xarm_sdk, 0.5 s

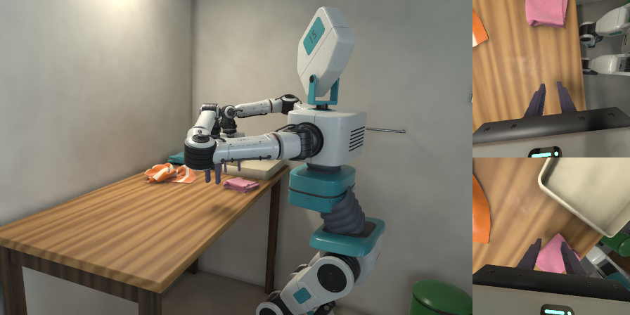R 493 -60 864, -14 3 -99, -79 -60 10, 51. L 385 223 899, 3 -14 -99, -98 -21 0, 30. Base. Camera -400 1242 1290, 54 -81 -23, -82 -56 4
right.set_servo_cartesian([492.8, -59.6, 864.1, 174.3, 6.2, -53.3])
right.set_gripper_position(342)
left.set_servo_cartesian([385.3, 223.2, 898.7, -179.8, -8.0, -77.9])
left.set_gripper_position(200)
base.move(0.0, 0.0, 0.0)

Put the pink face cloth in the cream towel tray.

right.set_servo_cartesian([494.9, -59.2, 864.0, 173.3, 5.8, -57.4])
left.set_servo_cartesian([385.1, 222.9, 898.8, -179.8, -8.0, -77.9])
